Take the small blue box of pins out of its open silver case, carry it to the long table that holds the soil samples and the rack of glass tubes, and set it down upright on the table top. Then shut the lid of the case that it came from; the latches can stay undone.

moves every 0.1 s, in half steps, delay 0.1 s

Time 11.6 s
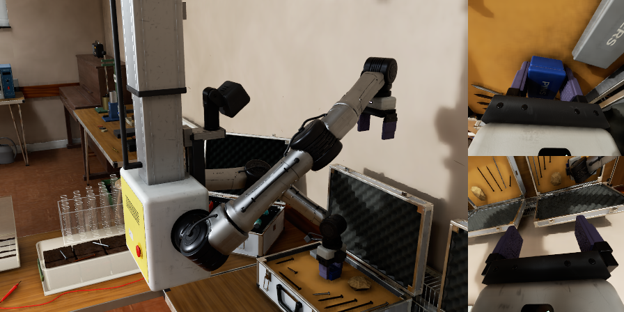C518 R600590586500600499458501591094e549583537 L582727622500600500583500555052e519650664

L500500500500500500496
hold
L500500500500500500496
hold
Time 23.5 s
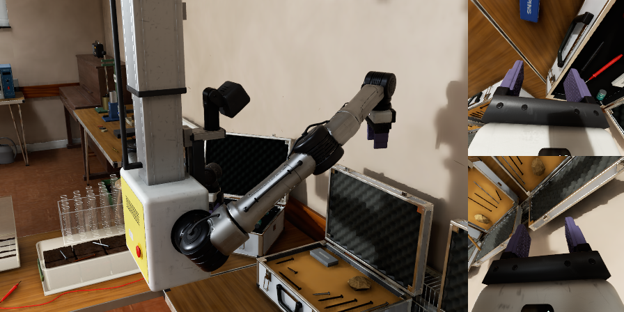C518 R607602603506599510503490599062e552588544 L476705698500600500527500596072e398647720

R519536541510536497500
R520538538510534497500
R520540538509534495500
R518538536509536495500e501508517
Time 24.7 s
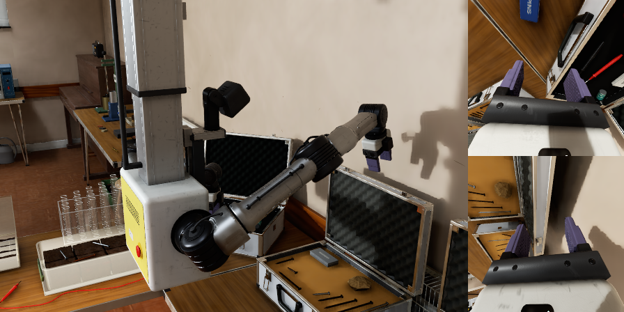C518 R619628627526595518571469563062e555598556 L476705699500600500527500596072e398646720

R511534514506526498500
R510526510506520498500
R508522504503516498500e509512498
R506516501502510499500e505508496
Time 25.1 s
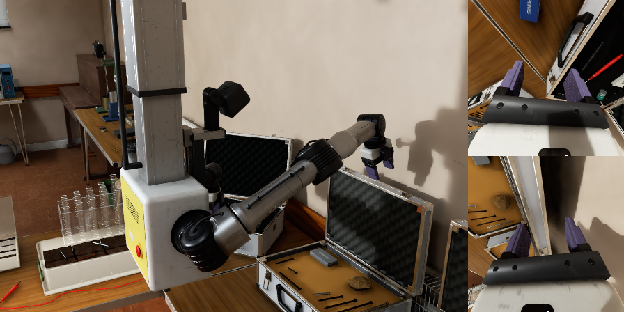C518 R622635630531594517581465547062e556601558 L476705699500600500527500596072e398646720

R501510502502506499500e503504498
hold
R500500500
hold
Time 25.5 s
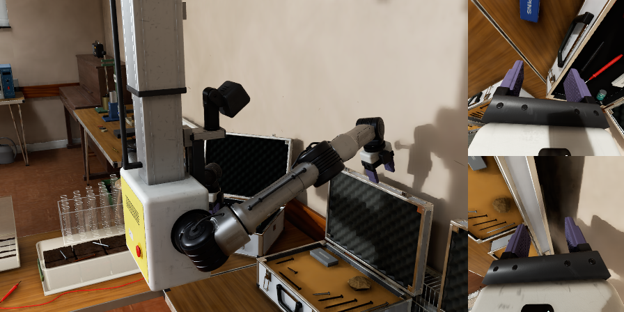C518 R623638630533593516583463542062e557602558 L476705698500600500527500596072e398646720

hold
R499506498
R499512498500500503500
R499518498
R497524500500500503500
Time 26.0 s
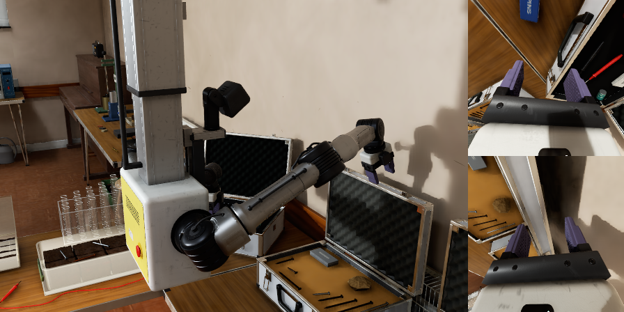C518 R622639630532593516583464542062e557603557 L476705698500600500527500596072e398646720

R496528498498500504500
R498530497
R499530498
R500528497498500501500
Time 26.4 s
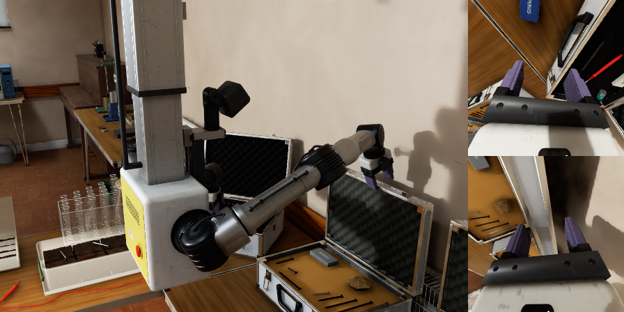C518 R622644630530594516584466543062e558604557 L476705698500600500527500596072e398646720

R500528500
R500528500500500500500
R500522500
R500514500
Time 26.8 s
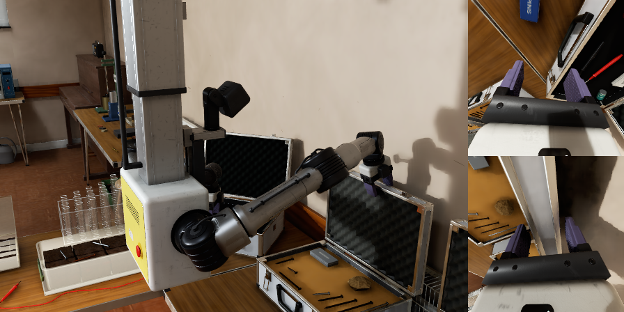C518 R622650629530594515584467543062e560606556 L476705699500600500527500596072e398646720

hold
hold
hold
R500502500500500500492
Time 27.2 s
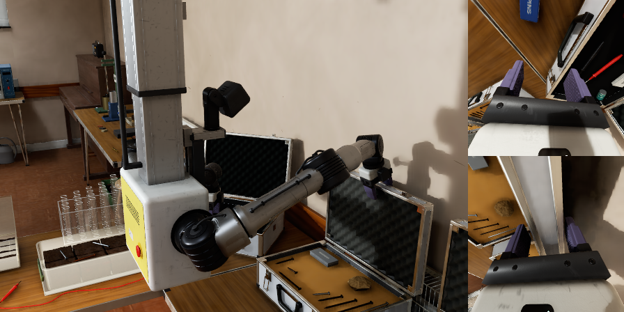C518 R622652629530594515584467543062e560607555 L476705698500600500527500596072e398646720

R499504498500500500488
R495502497
R488496494500500500485
R483496491
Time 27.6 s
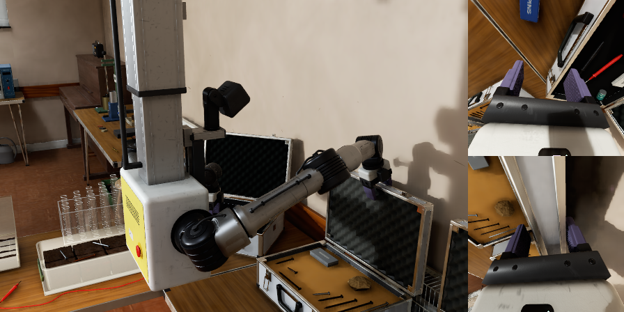C518 R621653629530594515584467543059e560607555 L476705698500600500527500596072e398646720

R477500487 L500500500
R472500487
R472500487
R472500487e502490470
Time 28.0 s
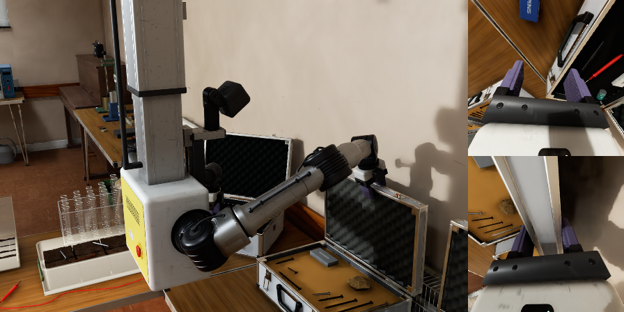C518 R616652627530594515584466543047e560603550 L476705698500600500527500596072e398646720

R472502487
R473502485
R473502485
R473502485
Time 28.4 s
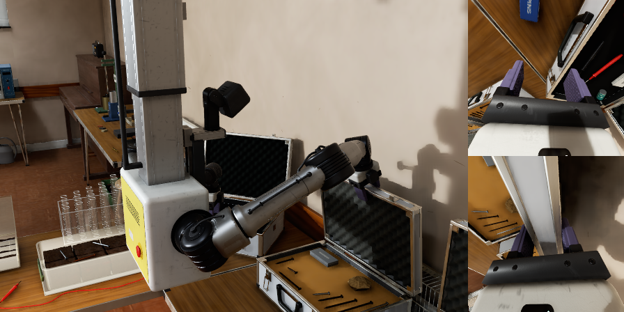C518 R610652624530594515584467543047e560600544 L476705699500600500527500596072e398647720

R473502485
R470502485
R470502485
R470504485
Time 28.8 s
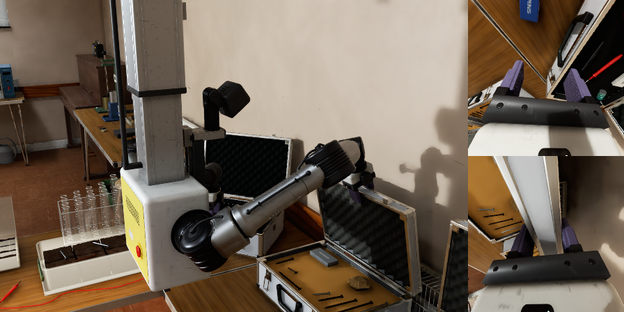C518 R604653621530594515584467543047e559597539 L476705699500600500527500596072e398647720

R469506483
R468508482
R468510482502500499500
R469512483502500496500
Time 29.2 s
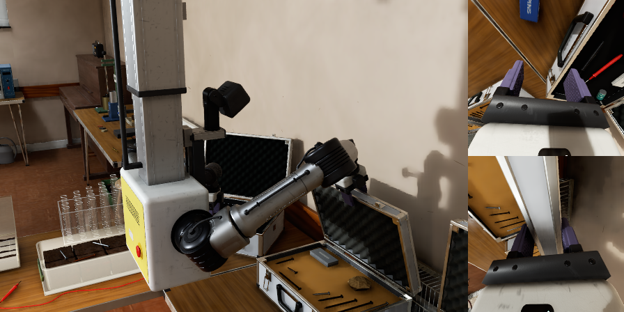C518 R598654617530594515584466543047e558594534 L476705699500600500527500596072e398646720

R470514485503500495500
R472516487503500495500e504502476
R473514488502500496500e507506479
R479512489500500497500
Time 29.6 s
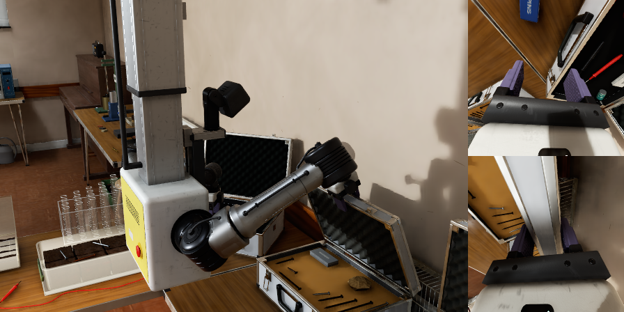C518 R592657614534592518582462542047e557592529 L476705698500600500527500596072e398646720

R484506492
R492504496502500499500
hold
hold
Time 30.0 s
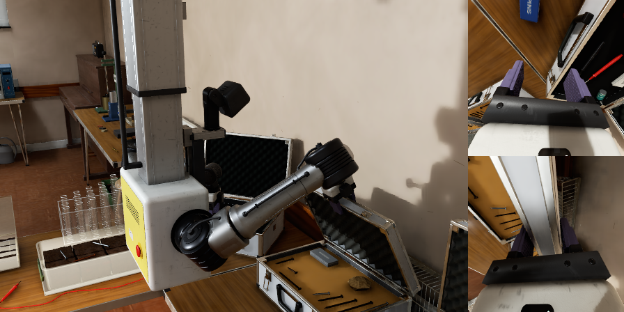C518 R589658613535592518582460542047e557592527 L476705698500600500527500596072e398646720

hold
R499500498
R495502497500500500503
R488506494500500497500
R481512492
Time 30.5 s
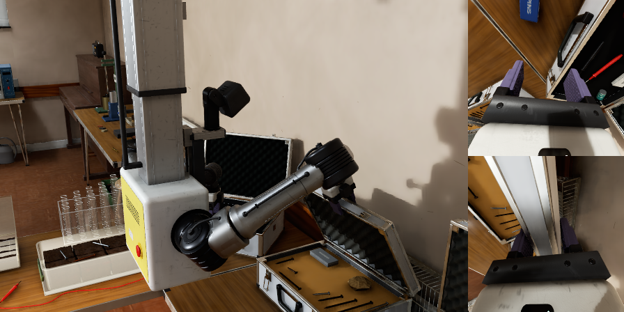C518 R588658612535592518582460542047e557592526 L476705699500600500527500596072e398646720

R476518489502500496500
R472522484503500495500e500502484
R468524482503500495500e502504483
R465526482503500495503e502502486
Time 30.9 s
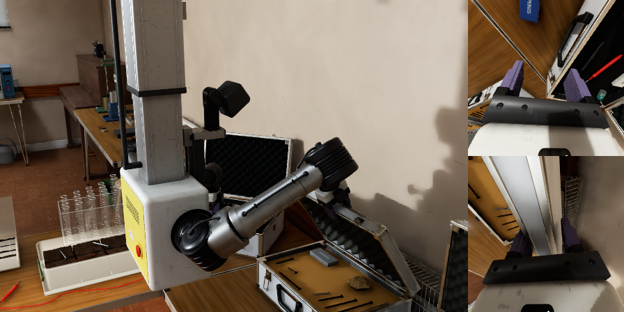C518 R583662610538590520580457541050e557591524 L476705699500600500527500596072e398646720

R465528484502500493500e507510487
R465530484504500492500e514522486
R468532485504500492500e511520489
R469532483503500495503e506512495
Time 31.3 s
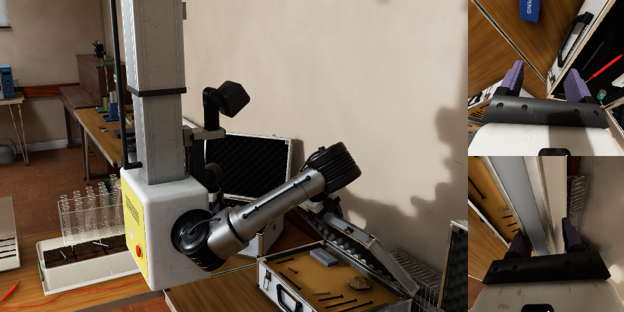C518 R576668606543588522578452540053e558594521 L476705698500600500527500596072e398646720

R470534485503500495500
R472534484502500493500
R473538485502500493500
R474538487503500495504
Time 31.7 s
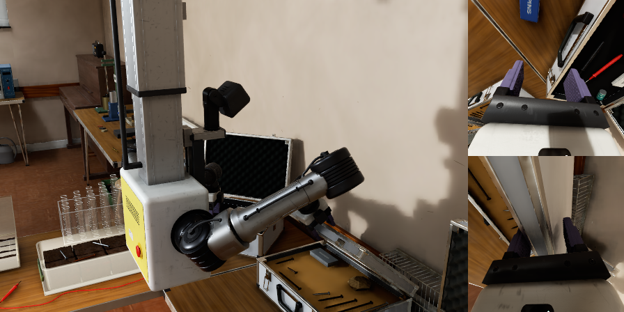C518 R569675603547585524576447539056e560596521 L476705698500600500527500596072e398646720

R476538489505500493500e519532505
R477540487504500492500e526548500
R479542489502500493500
R481542489502500493503
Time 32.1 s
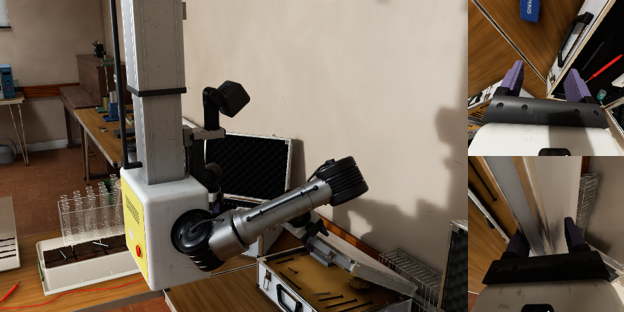C518 R564683600551582527573442537060e564603522 L476705698500600500527500596072e398646720

R483542491503500495500
R481542492503500495500
R482544494504500492500
R484544492504500492503
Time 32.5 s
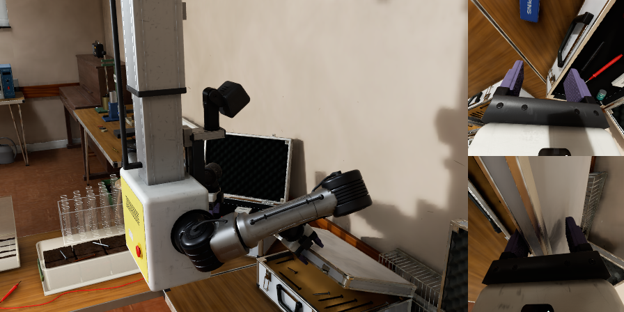C518 R560693598555579528570438536064e567611525 L476705698500600500527500596072e398646720

R487542493503500495500e514550514
R489536493502500496500e511546511
R493530495502500496500e509542508
R495524497502500496500e510540500
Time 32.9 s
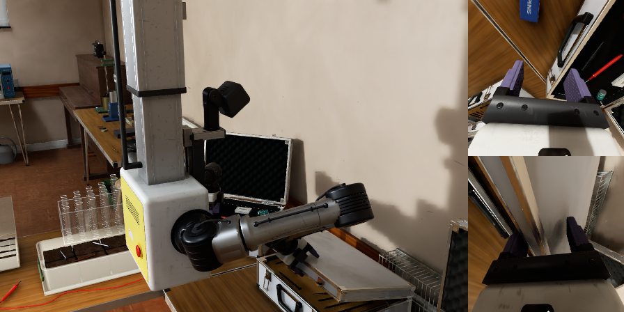C518 R557702597559575530567434534067e570621528 L476705698500600500527500596072e398646720

R499516498e506536495
R500510500e505528491
R503504500502500499500
R503500500
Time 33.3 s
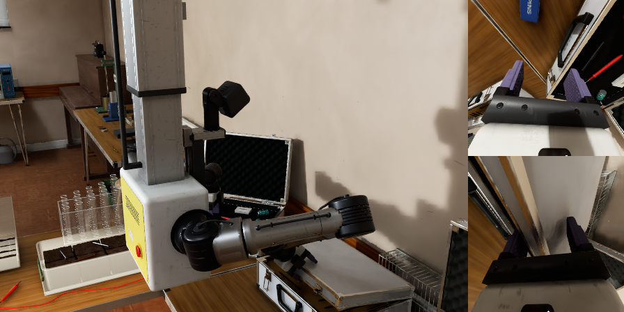C518 R556706596560574531566433534067e572629527 L476705698500600500527500596072e398646720

hold
hold
R502502499499500498503
R502508499499500498507
R502514499502500499500
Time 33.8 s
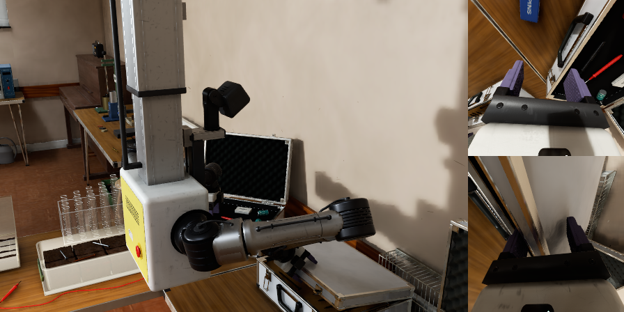C518 R556706596561573531565432533067e572630527 L476705698500600500527500596072e398646720

R502516499502500499511
R502518499500500497500
R500518500500500497500
R501518502
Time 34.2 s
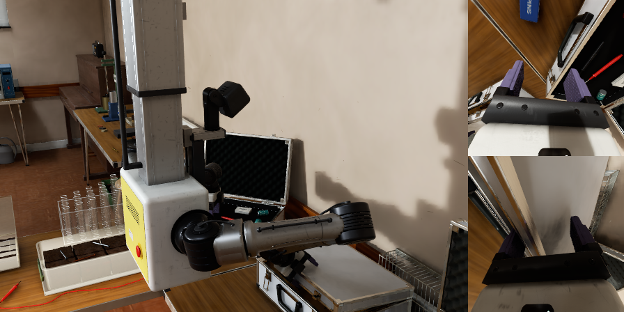C518 R556709596562572531564431533078e573633528 L476705698500600500527500596072e398646720

R501518502502500499500
R500516500
R497514500
R494510499
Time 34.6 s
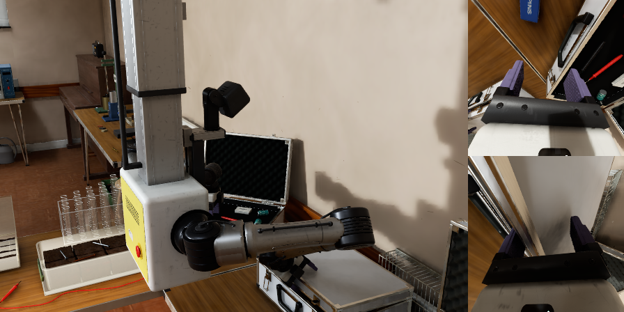C518 R555714596562571532564430532078e573637529 L476705698500600500527500596072e398646720

R493508498500500500503
R490512497
R489514496498500501503
R486516496
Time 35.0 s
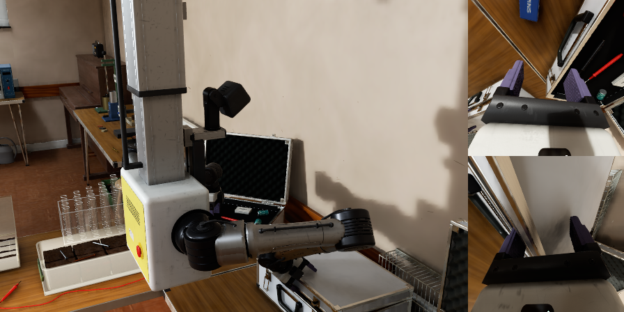C518 R555714596563570532563429532078e573638530 L477705699500600500527500596072e398646720

R485518494
R484520492
R483522491
hold
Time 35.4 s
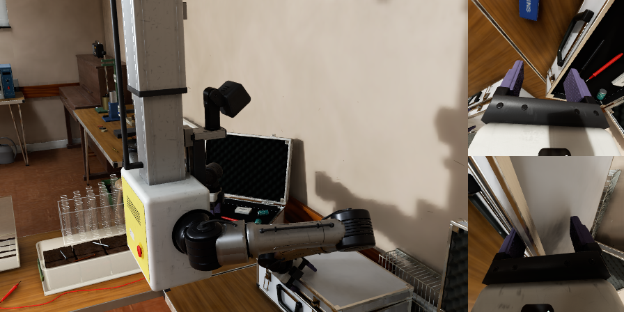C518 R555714596564570532562429532077e573639530 L477705699501600500527500596072e398646720

R481524492
R480526490
hold
R479528489
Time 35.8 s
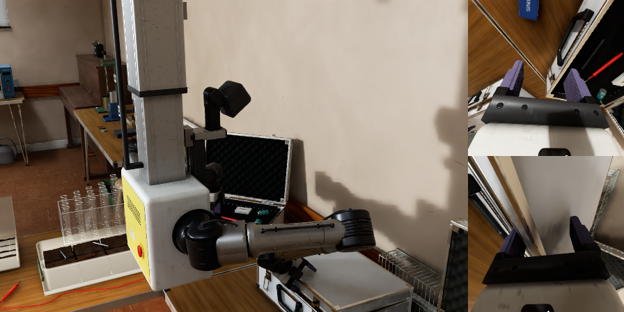C518 R555714595564569533562428532076e573639530 L477705699501600500527500596072e398646720

R476530489e500514510
R476532489
R474534487
R474536487
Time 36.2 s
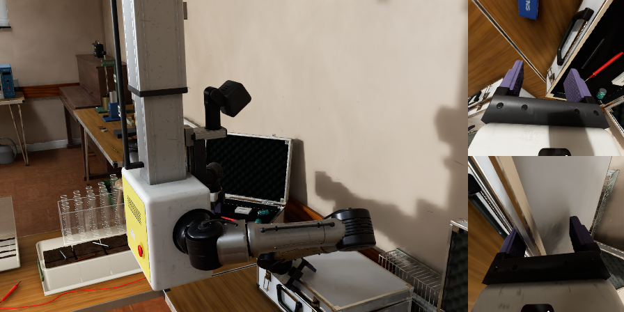C518 R555714595565569533561428531076e573639531 L478704699501600500527500596072e398646720

R474536487496500508500
hold
hold
R480528490
R485520494
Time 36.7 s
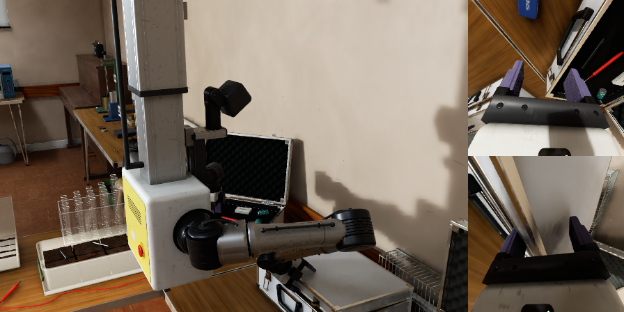C518 R555714595565569533561427531075e573639531 L478704699501600500527500596072e398646720

R490514497
R494508499
R497504500
R498500501
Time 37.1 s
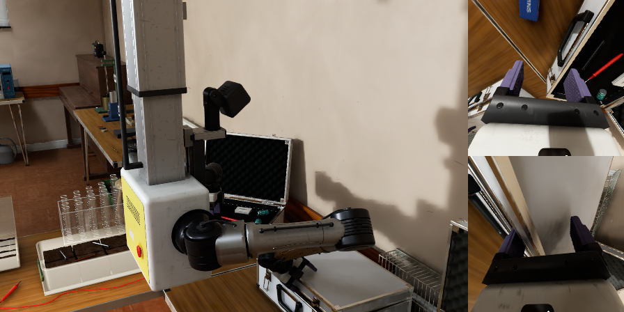C518 R555714596564570532563429532079e573638530 L477705699500600500527500596072e398646720

R497498500
R494496499
R496496498
R496496498
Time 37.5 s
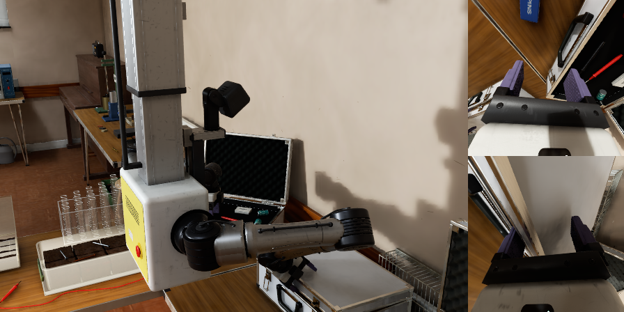C518 R555714595562571532564430532080e573637529 L476705698500600500527500596072e398646720

R499498498
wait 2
R500500500
R499502498
R497504500
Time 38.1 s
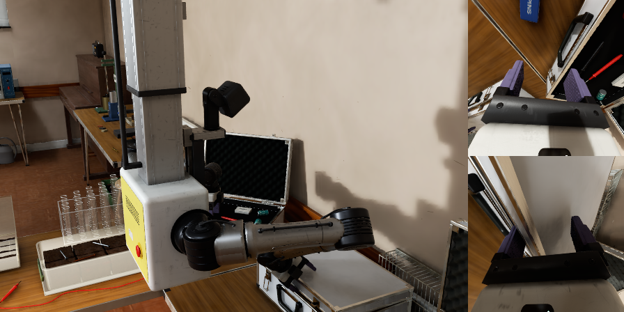C518 R554713595562572532564430533080e573637529 L476705698500600500527500596072e398646720

R497504500
R497504500
R496504498
R496504498
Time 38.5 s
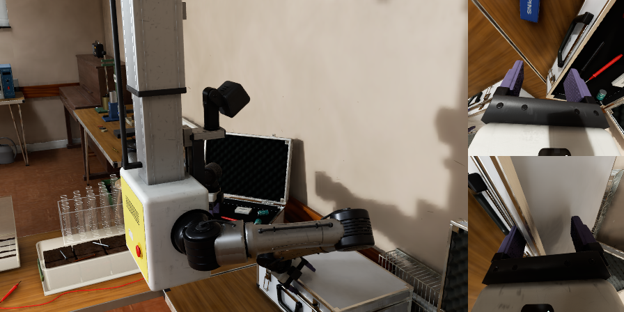C518 R553714595562571532564430533080e573638530 L476705698500600500527500596072e398646720

R496504498
R498504497
R498504497
R499504498e499498506
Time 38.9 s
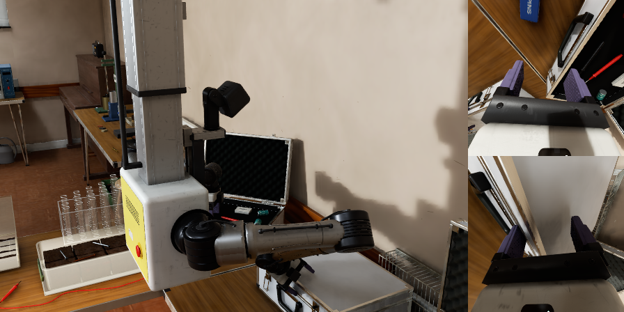C518 R553715595562572532564430533080e573639530 L476705698500600500527500596072e398646720

R496506498
R496504498
R496506498
R496506498
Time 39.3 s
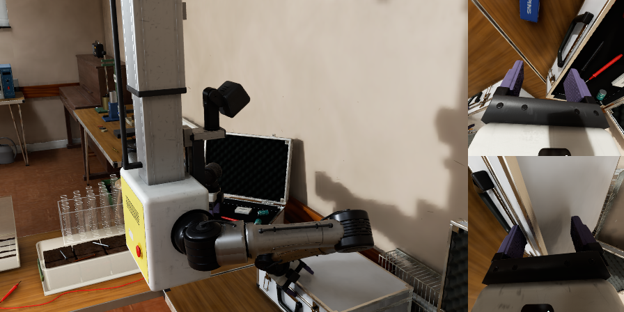C518 R552716594562571532564430532080e573639531 L476705699500600500527500596072e398646720

hold
R496504498
R496506498
hold
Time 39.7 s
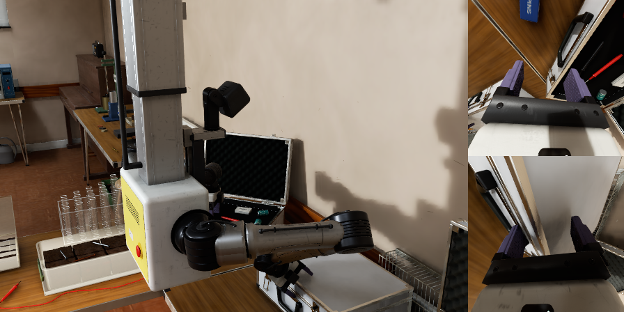C518 R551717594562571532564430532080e573641531 L476705699500600500527500596072e398646720

R499502498
hold
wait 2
R500496500
R499492498498500504500
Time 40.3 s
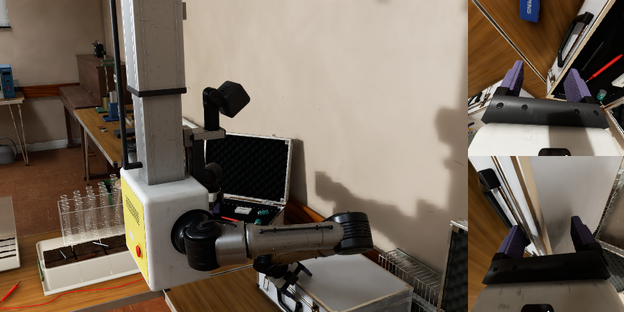C518 R551717593562572532564430532080e573641531 L476705698500600500527500596072e398646720

R498484497497500505500
R496476498495500509500
R496466498494500512500
R499458496494500515500
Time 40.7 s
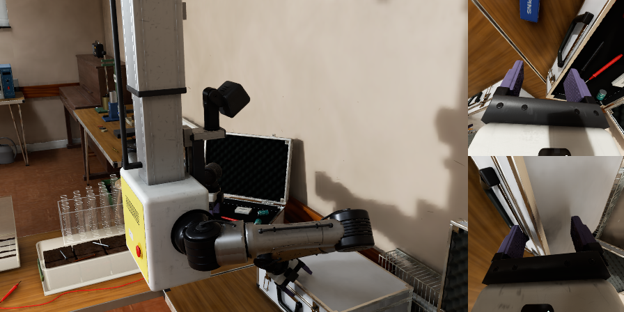C518 R550714593559575530567434534080e573638530 L476705698500600500527500596072e398646720

R503452495492500516500e490440475
R506450495491500515500
R509448495491500515500
R511448494492500516500
